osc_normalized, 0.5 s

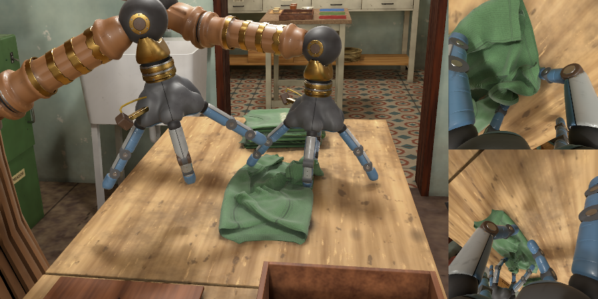R 492 -233 114, 20 5 -98, -20 98 1, 33, tips 0 -27 179, 146 0 157, 0 26 179, -146 0 158. L 744 -22 19, -6 1 -100, 20 98 -1, 81, tips 0 50 178, 135 0 166, 1 -51 177, -136 0 166. Camera 610 -1205 500, -5 94 -34, 100 4 -3

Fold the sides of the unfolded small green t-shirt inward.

[-0.001, 0.002, 0.001, 0.000, 0.000, 0.000, 0.66, 0.000, 0.000, 0.000, 0.000, 0.000, 0.000, 0.000, 0.000, 0.000, 0.000, 0.000, 0.000, 0.000, 0.002, 0.000, 0.000, 0.000, 0.000, -0.84, 0.000, 0.304, -0.009, 0.057, 0.000, -0.043, -0.003, -0.302, -0.011, -0.046, 0.000, -0.039]
